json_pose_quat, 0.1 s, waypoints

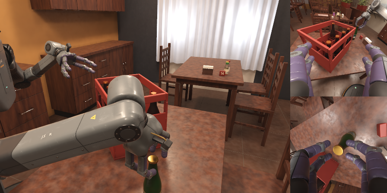R 597 -629 979, 35 20 -91, -79 -45 -40, 43, tips 22 -32 175, 22 31 174, -22 31 174, -22 -31 174. L 470 53 1103, 50 -78 -37, -82 -57 8, 151, tips 22 88 176, 22 -88 176, -22 -88 176, -22 88 176. Camera 392 -1065 1388, 35 85 -38, 92 -38 0
{"right": {"position": [0.597, -0.629, 0.979], "rotation": [0.179, -0.846, 0.491, -0.103], "gripper": 0.043, "thumb": [0.022, -0.032, 0.175], "index": [0.022, 0.031, 0.174], "middle": [-0.022, 0.031, 0.174], "ring": [-0.022, -0.031, 0.174]}, "left": {"position": [0.470, 0.053, 1.103], "rotation": [0.290, 0.744, -0.364, 0.479], "gripper": 0.151, "thumb": [0.022, 0.088, 0.176], "index": [0.022, -0.088, 0.176], "middle": [-0.022, -0.088, 0.176], "ring": [-0.022, 0.088, 0.176]}}

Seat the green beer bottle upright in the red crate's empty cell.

{"right": {"position": [0.597, -0.629, 0.969], "rotation": [0.180, -0.848, 0.487, -0.103], "gripper": 0.050, "thumb": [0.022, -0.035, 0.177], "index": [0.022, 0.035, 0.176], "middle": [-0.022, 0.035, 0.176], "ring": [-0.022, -0.035, 0.176]}, "left": {"position": [0.470, 0.054, 1.103]}}
